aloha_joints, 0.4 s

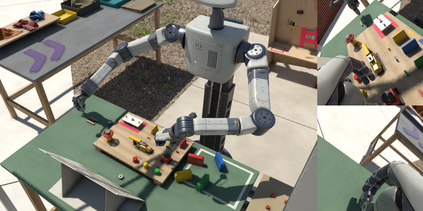R joints 31 60 -38 75 29 -85 99, 508 -608 886, 0 0 -100, 0 -100 0, 14, tips 15 32 124, 24 60 125, 6 62 125, -9 40 58, -21 40 53. L joints 65 29 -69 85 92 -67 -43, 551 30 992, 0 -1 -100, 0 100 -1, 41, tips 15 -19 124, 24 -75 126, 7 -74 125, -10 -40 66, -22 -39 60. Torso joints 787. Base. Camera 1294 532 2013, -61 -44 -65, -57 82 -3
[1.127, 0.502, -1.203, 1.484, 1.601, -1.169, -0.749, 0.42, 0.015, -0.019, 0.124, 0.024, -0.075, 0.126, 0.007, -0.074, 0.125, -0.010, -0.040, 0.066, -0.022, -0.039, 0.060, 0.540, 1.041, -0.663, 1.316, 0.498, -1.491, 1.735, 0.15, 0.015, 0.032, 0.124, 0.024, 0.060, 0.125, 0.006, 0.062, 0.125, -0.009, 0.040, 0.058, -0.021, 0.040, 0.053, 0.787, 0.000, 0.000, 0.000]

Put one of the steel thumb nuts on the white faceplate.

[1.127, 0.503, -1.203, 1.484, 1.601, -1.168, -0.749, 0.42, 0.015, -0.019, 0.124, 0.024, -0.075, 0.125, 0.007, -0.074, 0.125, -0.010, -0.040, 0.066, -0.021, -0.039, 0.060, 0.544, 1.054, -0.654, 1.337, 0.508, -1.512, 1.727, 0.00, 0.016, 0.042, 0.121, 0.023, 0.055, 0.124, 0.006, 0.057, 0.123, -0.010, 0.041, 0.057, -0.021, 0.041, 0.051, 0.787, 0.000, 0.000, -0.001]
